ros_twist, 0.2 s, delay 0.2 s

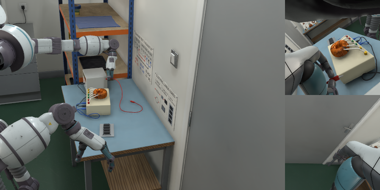R 632 -221 1103, 0 0 -100, 100 0 0, 119, tips 21 -14 152, 30 130 154, 6 130 154. L 321 839 937, -4 -8 -100, -40 91 -6, 0, tips 24 -41 134, 28 -67 136, 8 -56 79. Base. Camera 1032 -1162 1974, -19 86 -48, 97 24 4

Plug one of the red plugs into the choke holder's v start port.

right_twist: {linear: {x: 0.000, y: 0.000, z: 0.000}, angular: {x: 0.00, y: 0.00, z: 0.00}}
right_gripper: {position: 0.119}
right_thumb: {thumb_x: 0.000, thumb_y: 0.000, thumb_z: 0.000}
right_index: {index_x: 0.000, index_y: 0.000, index_z: 0.000}
right_middle: {middle_x: 0.000, middle_y: 0.000, middle_z: 0.000}
left_twist: {linear: {x: -0.121, y: -0.022, z: 0.004}, angular: {x: 0.04, y: -0.03, z: 1.05}}
left_gripper: {position: 0.000}
left_thumb: {thumb_x: -0.004, thumb_y: 0.013, thumb_z: 0.006}
left_index: {index_x: -0.005, index_y: -0.012, index_z: 0.005}
left_middle: {middle_x: 0.000, middle_y: 0.000, middle_z: 0.000}
cmd_vel: {linear: {x: 0.000, y: 0.000}, angular: {z: 0.00}}
